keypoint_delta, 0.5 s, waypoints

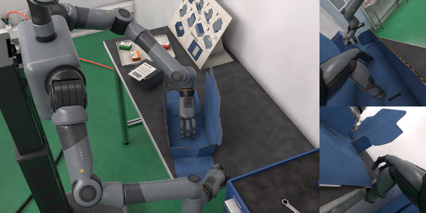R 203 1266 867, 46 82 35, 40 -54 74, 37, tips 17 9 114, 27 83 116, 6 44 75, -13 40 67. L 79 1254 1145, 1 100 -3, -7 3 100, 96, tips 17 11 122, 29 -105 124, 6 -107 124, -18 -107 121. Base. Camera 1271, -1 70 71, 100 2 0

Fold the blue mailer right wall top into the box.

R499501505502497503498502497t501501500i500500500m500500501r500500501 L500506501499500490497501512t500497500i500498499m500503501r501501499 B500500501
